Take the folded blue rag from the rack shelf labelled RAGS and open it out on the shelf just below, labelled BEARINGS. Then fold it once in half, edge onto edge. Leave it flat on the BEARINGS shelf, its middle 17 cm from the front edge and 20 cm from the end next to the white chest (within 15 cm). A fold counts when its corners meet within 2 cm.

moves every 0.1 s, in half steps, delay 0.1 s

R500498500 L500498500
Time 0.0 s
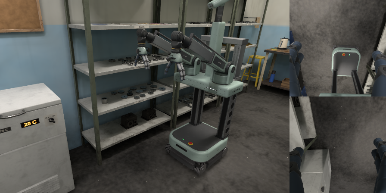C522 R494588621500600500564500423126t500425646i512574647m488574647e512537636 L549587556500600500436500576126t500575645i512426647m488426647e566536571

R500494500 L501494502
R500486500e500488500 L501486502e500488500
R503472501e500474500 L501472502e500474500
R503458501e503460501 L500458500e499460498
R503446501e500448500 L502446499e500448500
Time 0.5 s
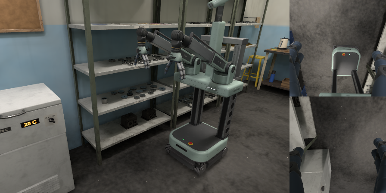C522 R494586621500600500564500423126t500425646i512574647m488574647e512535636 L549585556500600500436500576126t500575645i512426647m488426647e566534571

R500438500e500440500 L502438499e500440500
R500432500e500436500 L502432499e500436500
R500440500e500442500 L500440500e500444500
R501446502e500450500 L501446502e500450500
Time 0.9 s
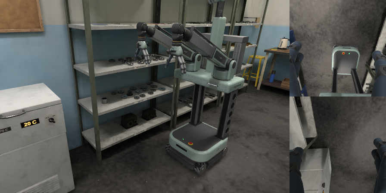C522 R494576621500600500564500423126t500425646i512574647m488574647e512525636 L549575556500600500436500577126t500575645i512426647m488426647e566524571

R501452502e500454500 L501452502e500454500
R500450500e500452500 L501450502e500452500
R500452500e500454500 L500452500e500454500
R502454499e500456500 L500454500e500456500
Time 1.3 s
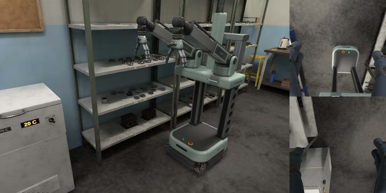C522 R494567621500600500564500423126t500425646i512574647m488574647e512516636 L549565556500600500436500576126t500575645i512426647m488426647e566515571

R503456501e502458499 L500456500e500458500
R503456501e500458500 L500456500e500458500
R500452500e500454500 L500452500e500454500
R500450500e500452500 L500450500e500452500
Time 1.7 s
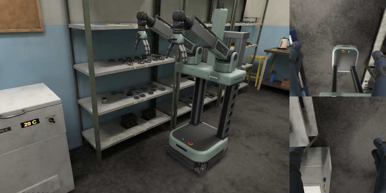C522 R494559621500600500564500423126t500425646i512574647m488574647e512508636 L549558556500600500436500577126t500575645i512426647m488426647e566507571

R500450500e500452500 L503450501e500452500
R501448502e500450500 L503448501e500450500
R501450502e500450500 L503450501e500450500
R501456502e500456500 L500456500e500456500
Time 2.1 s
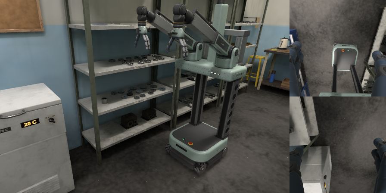C522 R494550621500600500564500423126t500425646i512574647m488574647e512499636 L549549556500600500436500577126t500575645i512426647m488426647e566498571

R500470500 L500470500
hold
hold
hold
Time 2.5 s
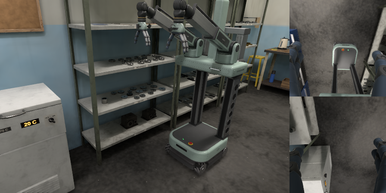C522 R494545621500600500564500423126t500425646i512574647m488574647e512494636 L549544556500600500436500576126t500575645i512426647m488426647e566493571

hold
hold
R499494503498502501500t500501500i500499500m500499500
R486484509490518503500t500512500i500488500m500488500
R472472517483536507500
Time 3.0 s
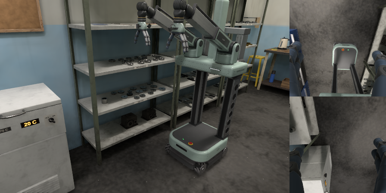C522 R494544621500600499564500423126t500426646i512573647m488573647e512493636 L549543556500600500436500576126t500575645i512426647m488426647e566492571

R461464523478550509500t500511499i500489499m500489499
R458462526476554510500t500507499i500490499m500490499
R458462526474554511500t500506500i500489500m500489500
R456460527475552512500t500506500i500488500m500488500
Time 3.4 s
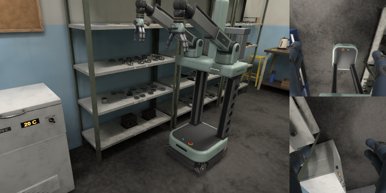C522 R487538625492599487539491408101t500440645i512557646m488557646e510490644 L549543556500600500436500576126t500575645i512426647m488426647e566492571

R457462524475552512500t500506500i500488500m500488500
R457462524477554512500t500507500i500488500m500488500
R459462524476554510500t500508500i500488500m500488500
R457462524476554510500t500509500i500488500m500488500
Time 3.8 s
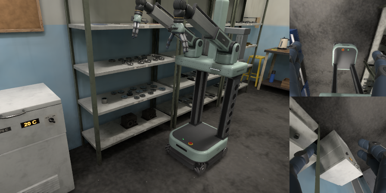C522 R479532629480595477509479403079t500447646i512544647m488544647e510486654 L549543556500600500436500576126t500575645i512426647m488426647e566492571

R457462524475552512500t500509500i500488500m500488500
R457462524475552512500t500509500i500488500m500488500
R459462524475552512500t500509500i500488500m500488500
R460464526476554510500t500511500i500495500m500495500
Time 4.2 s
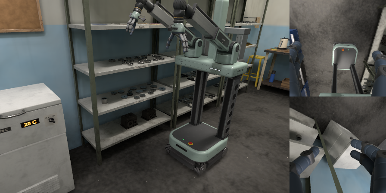C522 R471525633465589472480463409055t500457646i512530647m488530647e511483661 L549543556500600500436500577126t500575645i512426647m488426647e566492571

R461466528476554510500t500512500i500495500m500495500
R462468531474552511500t500512500
R463470535469550508500t500503499i500497499m500497499
R462470540464546505500t500513496i500488497m500488497
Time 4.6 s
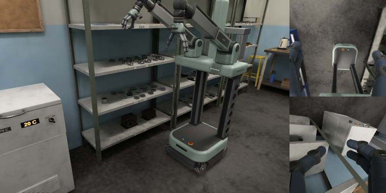C522 R463519638451582472455449427036t500471646i512524647m488524647e512482665 L549543556500600500436500577126t500575645i512426647m488426647e566492571

R462472544461544502500t500504499i500497499m500497499
R463474548459544503500t500514497i500491498m500491498
R464476550459544503500t500499502i500505502m500505502
R464476550459544503500
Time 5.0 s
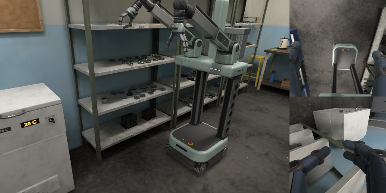C522 R456515646441574469440433456020t500480643i512517645m488517645e512482673 L549543556500600500436500576126t500575645i512426647m488426647e566492571

R464476550461544502500
R464476550461544502500
R465476549461544502500
R465478549459544503500
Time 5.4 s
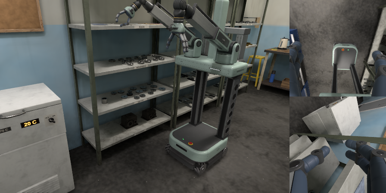C522 R450511655431566469433426491029t500476645i512522647m488522647e511483681 L549543556500600500436500576126t500575645i512426647m488426647e566492571

R465478549459544503500
R464478550459544503500
R464478550461544502500
R464480550461544502500
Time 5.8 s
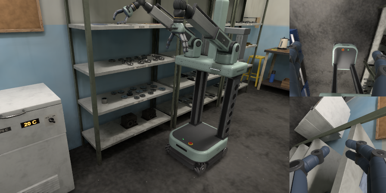C522 R443507664423557473437428528029t500476645i512522647m488522647e511485686 L549543556500600500436500576126t500575645i512426647m488426647e566492571

R464482550459544503500
R460484551459542503500
R452486560456540502500
R444490569454536500500
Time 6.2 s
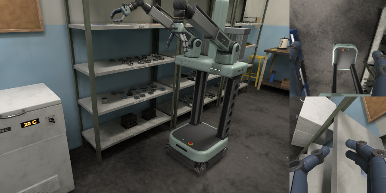C522 R436504673416550481449438560029t500476645i512522647m488522647e508486690 L549543556500600500436500576126t500575645i512426647m488426647e566492571

R440494574450534502500
R439500577451534503500
R437502577451534503500
R436502575451534503500
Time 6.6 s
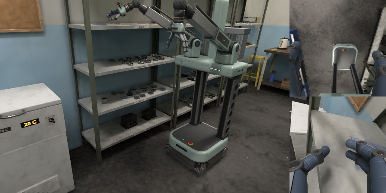C522 R426503684412545484463457582029t500476645i512522647m488522647e501488698 L549543556500600500436500576126t500575645i512426647m488426647e566492571

R436502575450534502500
R436502575450534502500
R437502573453532503500
R438508567456530502500
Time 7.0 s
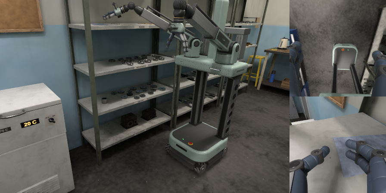C522 R413504700409540491485488598029t500476645i512522647m488522647e492490707 L549543556500600500436500576126t500575645i512426647m488426647e566492571

R440516553471522501500
R444522535
R464518518496504501500
R483508507
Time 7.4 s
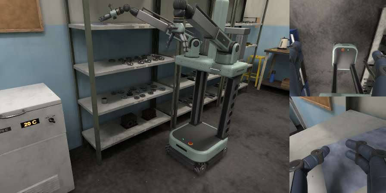C522 R402507709408538495497505600029t500476645i512522647m488522647e483493713 L549543556500600500436500576126t500575645i512426647m488426647e566492571

hold
hold
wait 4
R503496497
hold
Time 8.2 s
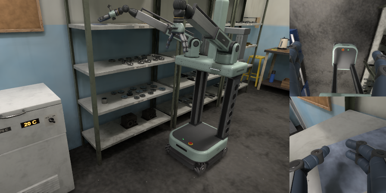C522 R401507709407538495497505600029t500476645i512522647m488522647e481494714 L549543556500600500436500577126t500575645i512426647m488426647e566492571

hold
R502496499
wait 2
R502500499
R502504499
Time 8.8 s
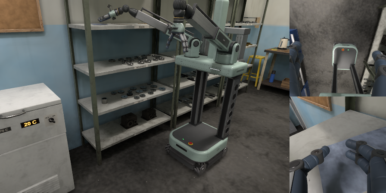C522 R401507709407538495497505600029t500476645i512522647m488522647e481494713 L549543556500600500436500576126t500575645i512426647m488426647e566492571

R502506499
R502508499
R500508500
R500506500
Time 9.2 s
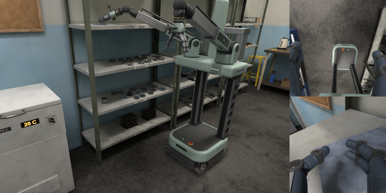C522 R402509709407538495497505600029t500476645i512522647m488522647e481495713 L549543556500600500436500576126t500575645i512426647m488426647e566492571

R500504500
R502504499
R502504499
R502504499
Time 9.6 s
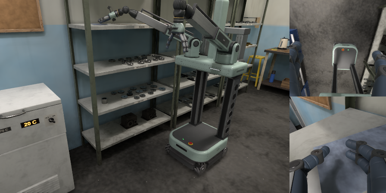C522 R401510709407538495497505600029t500476645i512522647m488522647e481496713 L549543556500600500436500576126t500575645i512426647m488426647e566492571

R502502499
R502502499
R502502499
R502504499
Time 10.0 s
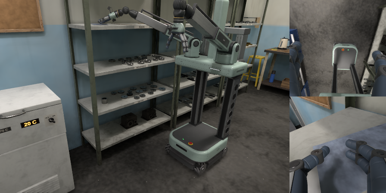C522 R401511709407538495497505600029t500476645i512522647m488522647e481497713 L549543556500600500436500576126t500575645i512426647m488426647e566492571

R502504499
R502504499
R502502499
R502502499
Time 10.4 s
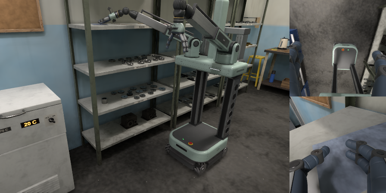C522 R401512709407538495497505600029t500476645i512522647m488522647e481498713 L549543556500600500436500576126t500575645i512426647m488426647e566492571

R500502500
R500504500
R500504500
R502506499m500501500
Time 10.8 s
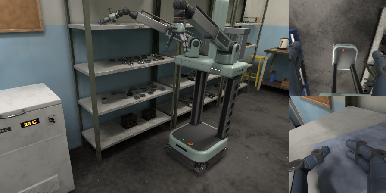C522 R401512709407537495497505600029t500476645i512522647m488522647e481499713 L549543556500600500436500576126t500575645i512426647m488426647e566492571

R500498500
hold
Rm500502500
hold
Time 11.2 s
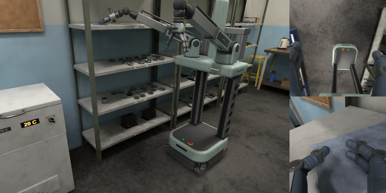C522 R401512709407537495497505600029t500476645i512522647m488522647e481499713 L549543556500600500436500576126t500575645i512426647m488426647e566492571

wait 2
R513498496
R536498486
R559498475
R570498471
R574500470
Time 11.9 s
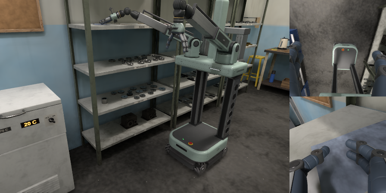C522 R406512707407537495497505600030t500476645i512522647m488524646e486499712 L549543556500600500436500576126t500575645i512426647m488426647e566492571

R572500470
R572498470
R572498470
R572498468
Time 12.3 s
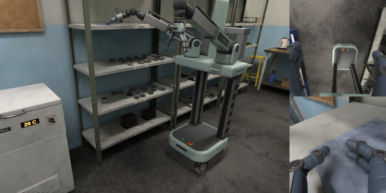C522 R419512702407537495497505600030t500476645i512522647m488524646e498500708 L549543556500600500436500577126t500575645i512426647m488426647e566492571

R572500468m500500501
R572500470
R572498470m500499500
R562500476
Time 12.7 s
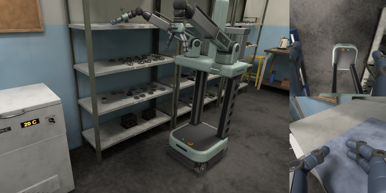C522 R432512696407537495497505600030t500476645i512522647m488524647e510501703 L549543556500600500436500576126t500575645i512426647m488426647e566492571

R539500483
Rm500499500
hold
hold
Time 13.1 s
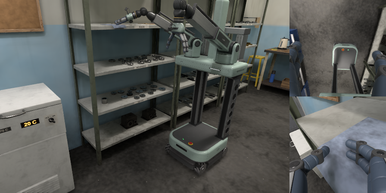C522 R440512693407537495497505600029t500476645i512522647m488523647e518501701 L549543556500600500436500576126t500575645i512426647m488426647e566492571

hold
hold
hold
hold
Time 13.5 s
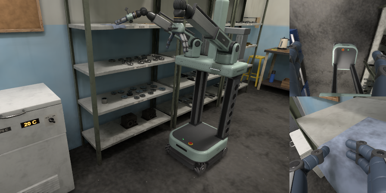C522 R440512693407537495497505600029t500476645i512522647m488523647e518501701 L549543556500600500436500576126t500575645i512426647m488426647e566492571

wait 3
R502478487511502501500t500498500i500503500m500501500
R502462474523504501500t500495500i500506500m500505500
R503460465539508502500
R502476466549510503500
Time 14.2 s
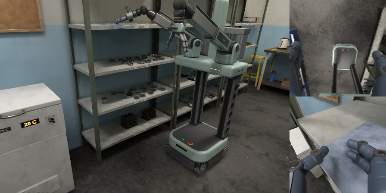C522 R440509690407537500498496600035t500473645i512526647m488525647e518499698 L549543556500600500436500576126t500575645i512426647m488426647e566492571

R502488466554512504500
R500492466556512503500
R500494466556512503500
R500494466558512502500
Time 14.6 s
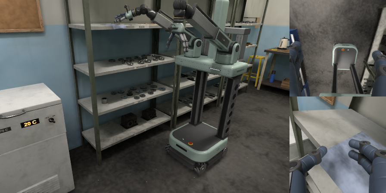C522 R440507686407534516505468595040t500471645i512528647m488528647e518498684 L549543556500600500436500577126t500575645i512426647m488426647e566492571

R500496466558512502500
R500498468556512503500
R501500470556512503500
R499502471555512501500
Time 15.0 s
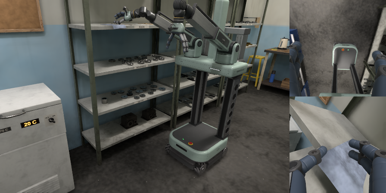C522 R440506679409523535512435575040t500471645i512528647m488528647e516502671 L549543556500600500436500576126t500575645i512426647m488426647e566492571

R498504473554516493500
R498506475551520488500
R498506475549522484500
R497510478549522482500
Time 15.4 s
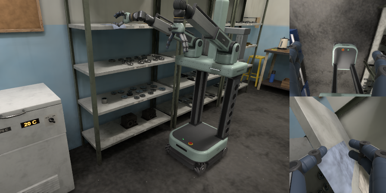C522 R440507675414513549515414548040t500471645i512528647m488528647e513507659 L549543556500600500436500576126t500575645i512426647m488426647e566492571

R496510480549524482500
R496514482549524482500
R494512483549524482500
R495516485547522483500
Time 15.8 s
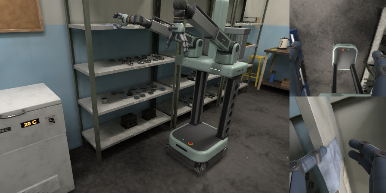C522 R439509672423505564509402518040t500471645i512528647m488528647e507512648 L549543556500600500436500576126t500575645i512426647m488426647e566492571

R491520497534516487500
R489526506518510492500
R490518509
hold
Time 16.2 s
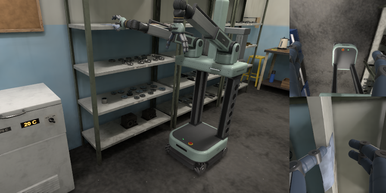C522 R438513671429497571502400498040t500471645i512528647m488528647e501519642 L549543556500600500436500577126t500575645i512426647m488426647e566492571

R499500503500500500500
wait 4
R501498502
hold
hold
R497502505
